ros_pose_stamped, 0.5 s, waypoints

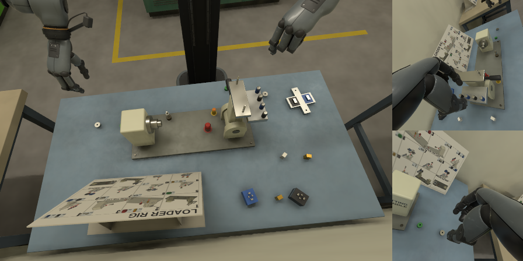R 444 -441 254, 0 0 -100, 94 -34 0, 34, tips 16 20 125, 26 75 126, 6 65 122, -13 40 66. L 502 169 364, 0 -2 -100, -58 81 -2, 16, tips 17 -24 123, 26 -69 125, 6 -44 75, -13 -40 66. Base. Camera 881 -76 752, -40 -1 -92, 10 99 -5
right_pose: {position: {x: 0.4442, y: -0.4412, z: 0.2537}, orientation: {x: -0.818, y: -0.576, z: -0.001, w: 0.000}}
right_gripper: {position: 0.0338}
right_thumb: {thumb_x: 0.0164, thumb_y: 0.0197, thumb_z: 0.1248}
right_index: {index_x: 0.0261, index_y: 0.0752, index_z: 0.1265}
right_middle: {middle_x: 0.0056, middle_y: 0.0649, middle_z: 0.1217}
right_ring: {ring_x: -0.0131, ring_y: 0.0402, ring_z: 0.0665}
left_pose: {position: {x: 0.5024, y: 0.1690, z: 0.3644}, orientation: {x: 0.307, y: -0.952, z: 0.008, w: 0.000}}
left_gripper: {position: 0.0159}
left_thumb: {thumb_x: 0.0171, thumb_y: -0.0240, thumb_z: 0.1232}
left_index: {index_x: 0.0255, index_y: -0.0688, index_z: 0.1248}
left_middle: {middle_x: 0.0056, middle_y: -0.0438, middle_z: 0.0749}
left_ring: {ring_x: -0.0131, ring_y: -0.0399, ring_z: 0.0663}
base: {forward: 0.0000, left: 0.0000, turn_left: 0.000}

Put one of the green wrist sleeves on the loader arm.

right_pose: {position: {x: 0.4445, y: -0.4412, z: 0.2536}, orientation: {x: -0.818, y: -0.576, z: -0.001, w: 0.000}}
right_gripper: {position: 0.0703}
right_thumb: {thumb_x: 0.0170, thumb_y: -0.0127, thumb_z: 0.1218}
right_index: {index_x: 0.0289, index_y: 0.1058, index_z: 0.1238}
right_middle: {middle_x: 0.0056, middle_y: 0.0427, middle_z: 0.0773}
right_ring: {ring_x: -0.0133, ring_y: 0.0406, ring_z: 0.0662}
left_pose: {position: {x: 0.5028, y: 0.1690, z: 0.3642}, orientation: {x: 0.307, y: -0.952, z: 0.008, w: 0.000}}
left_thumb: {thumb_x: 0.0171, thumb_y: -0.0247, thumb_z: 0.1233}
left_index: {index_x: 0.0256, index_y: -0.0686, index_z: 0.1248}
left_middle: {middle_x: 0.0056, middle_y: -0.0441, middle_z: 0.0747}
left_ring: {ring_x: -0.0131, ring_y: -0.0398, ring_z: 0.0664}
